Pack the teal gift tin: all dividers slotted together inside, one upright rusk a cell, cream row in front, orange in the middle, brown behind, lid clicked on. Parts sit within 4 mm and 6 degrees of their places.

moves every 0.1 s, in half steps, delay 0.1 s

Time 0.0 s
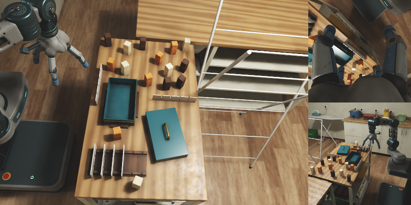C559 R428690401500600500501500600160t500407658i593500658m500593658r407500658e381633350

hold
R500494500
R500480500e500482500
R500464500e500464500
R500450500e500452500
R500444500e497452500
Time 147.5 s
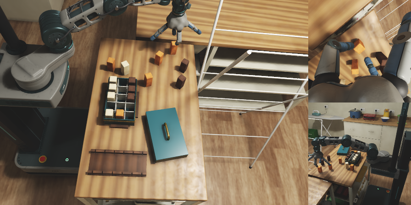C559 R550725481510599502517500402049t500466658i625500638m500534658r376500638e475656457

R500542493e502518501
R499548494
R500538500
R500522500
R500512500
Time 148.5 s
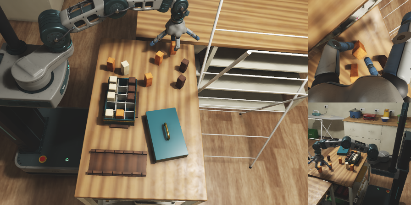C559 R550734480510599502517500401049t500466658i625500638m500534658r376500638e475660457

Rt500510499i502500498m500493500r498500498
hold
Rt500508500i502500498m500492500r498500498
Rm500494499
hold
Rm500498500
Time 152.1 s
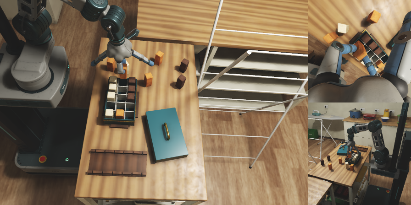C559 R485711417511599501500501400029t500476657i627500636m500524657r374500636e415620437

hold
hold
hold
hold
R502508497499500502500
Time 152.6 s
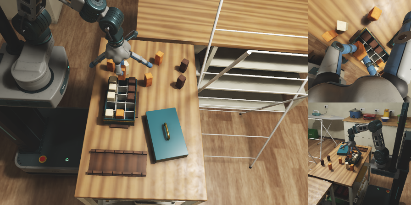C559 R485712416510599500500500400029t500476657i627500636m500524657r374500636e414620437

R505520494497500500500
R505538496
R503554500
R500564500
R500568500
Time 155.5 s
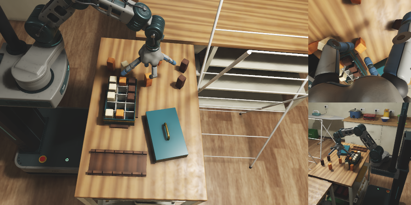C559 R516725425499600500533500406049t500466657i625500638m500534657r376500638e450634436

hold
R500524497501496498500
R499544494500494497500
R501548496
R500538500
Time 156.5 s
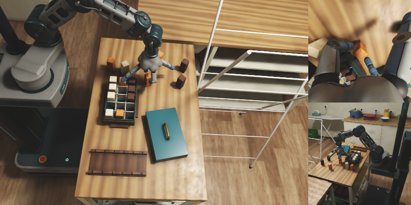C559 R516735425500600500535500406049t500466657i625500638m500534657r375500637e452637435

Rr502500502
hold
Rt500510500i502500497m500494501r499500499
hold
Ri501500498m500493500
Rm500494499r498500498
Rr498500497
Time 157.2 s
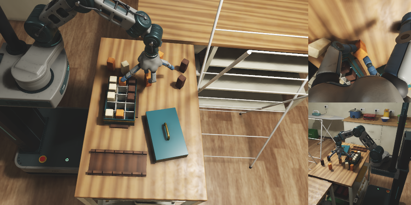C559 R516735425500600500535499406033t500475657i623500638m500528658r374500636e452637435

Rm500497500r497500497
Rm500497500r500500499
Rm500496500r502500502
Rt500501500m500495499
Rt500502501m500494499r502500503
Rm500495498
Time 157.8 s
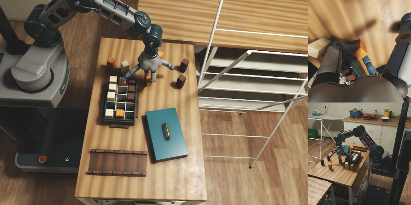C559 R516735425501600500535499406030t500475658i622500639m500524658r374500635e452637435

Rt500504500m500495497r503500503
Rt500504498m500497497r503500503
R500496500
R500472497500504500500
R498444496500508500500
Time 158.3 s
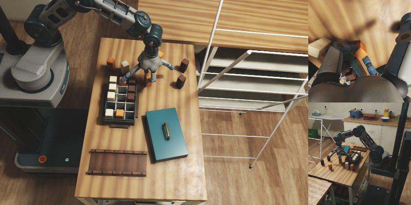C559 R516734425500600500535500406030t500476658i622500639m500525657r376500638e452637435

R488418489500514500500t500499499m500499500r498500498e467474501
R478406479500518500500m500498501e460468498
R461410462500520500500t500499499m500497501e453468493
R446428446502520501500m500496501
R432454433502522501500t500501500m500496500
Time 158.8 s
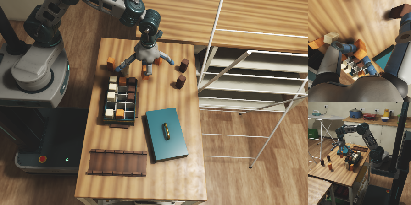C559 R510713419501600500522499402031t500474657i622500639m500524658r375500637e443630435

R424478425500522503500t500503500m500496499
R420494422500520503500
R421502425499520502500
R431514435499518502500
R446520448499514502500
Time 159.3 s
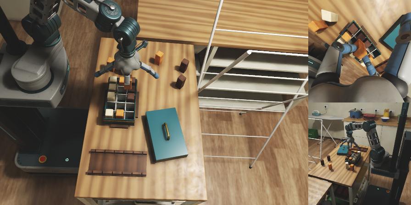C559 R490709400501600500503500400030t500475658i622500639m500524659r375500637e429623431

R471518469
R488510489
R498504499500502500500
hold
hold
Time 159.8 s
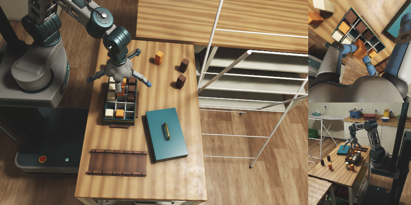C559 R485712394501600500498500400030t500475658i622500639m500524659r375500637e426622429

hold
hold
R501506498496500499500
R502516497490500497500
R501536498
R500552500
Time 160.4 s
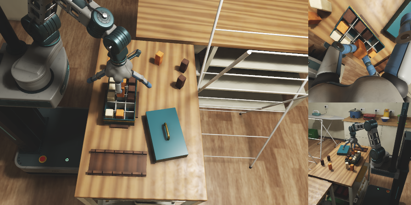C559 R485714394502600497498497400030t500475658i622500639m500524659r375500637e426622430

R500564497
R500568500e517520487
R499560502
R499548502
R500530500
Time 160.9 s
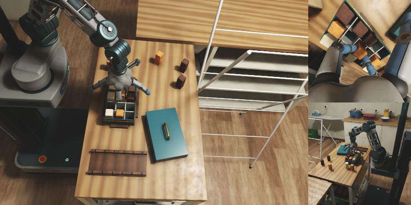C559 R485729394502600496498496400030t500475658i622500639m500524659r375500637e431626427

R500514500
R500504500
hold
hold
Rt500501500i503500498m500500499
Ri501500499
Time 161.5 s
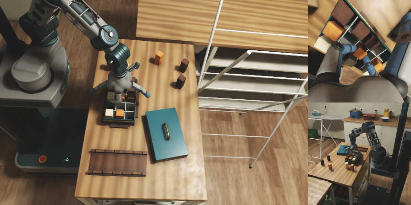C559 R485733394502600496498496400030t500475658i622500639m500524659r375500637e432628426

Rt500499500i499500501m500501500
R500494500t500496500m500502500
R500468500500498500500t500494500m500505500
R506444502500496500500t500490499i501500500m500511499r501500501
R540442517500486500500t500494500m500509499
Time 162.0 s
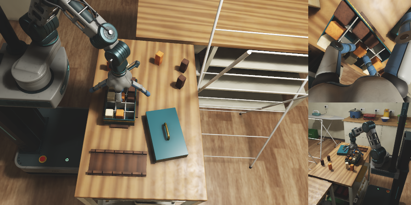C559 R485729394502600496498496400038t500470658i622500639m500528659r375500637e431627427

R576460531502474501500t500497500m500505499
R599478540502466501500
R604488544502466501500
R605494546502466501500
R606498545502466501500e578542502
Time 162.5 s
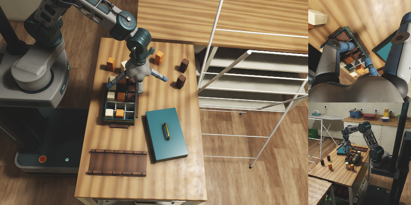C559 R506721403502600497523496403050t500466658i624500638m500534658r375500638e440628429

R607500543503466500500
R605500546503466500500
R606502545503466500500
R607504543503466500500
R605504542503466500500
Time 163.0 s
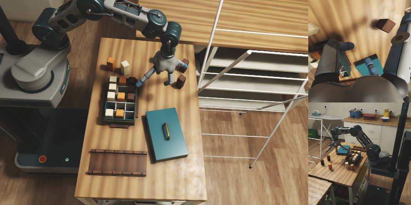C559 R534721415500600499552499415050t500466658i624500638m500534658r375500638e462639429

R603506542503466500500
R591514539501470498500
R575520530501478498500
R543516516501488498500
R516508505
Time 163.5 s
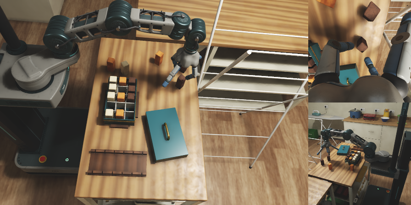C559 R557724425499600500572500430050t500466658i624500638m500534658r375500638e484653428

hold
hold
hold
R500500497500500500500
R500500500
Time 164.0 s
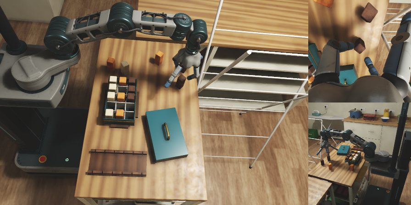C559 R557725425500600500572500431050t500466658i624500638m500534658r375500638e485655427

Re500508503
R500500500
hold
hold
R501522496500498500500
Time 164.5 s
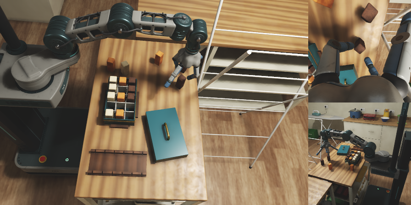C559 R557725425500600500572500431050t500466658i624500638m500534658r375500638e485656427

R499544494500496500500
R499548494500496500500
R500536497
R500522500
R500512500
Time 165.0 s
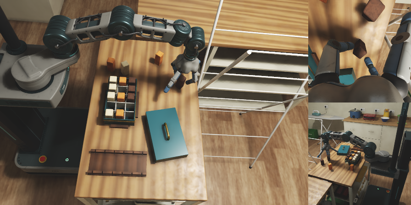C559 R557734424500600500574500433050t500466658i624500638m500534658r375500638e486658427

hold
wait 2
Rt500510500i504500496m500493501r496500496
hold
Ri504500496m500493500r496500496
Ri503500497m500494499
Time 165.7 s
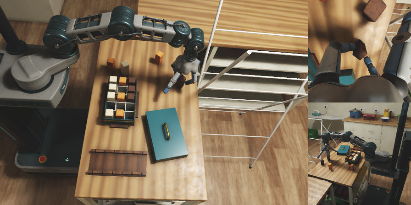C559 R557735424500600500574500433038t500473658i626500636m500530658r373500635e486659427

hold
hold
Rt500501499m500497499
Rm500496499
Rt500502498m500495498
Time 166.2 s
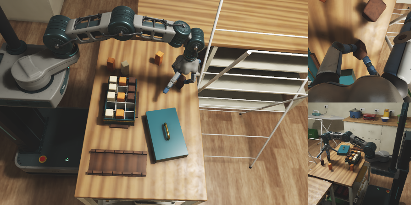C559 R557735424500600500574500433031t500475658i629500633m500526658r371500634e486659427

Rm500495498
Rt500503499m500495498
Rm500495498
hold
R498484499500502500500
